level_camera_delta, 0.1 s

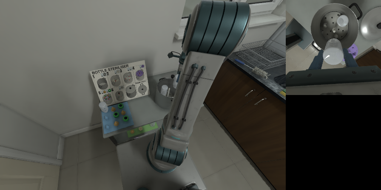R 235 497 525, 0 100 -1, 31 1 95, 50. Base. Head -18 52. Camera 781, 0 79 61, 100 0 0

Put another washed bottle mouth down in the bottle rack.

R517531507501497500488 B500500500 E500500
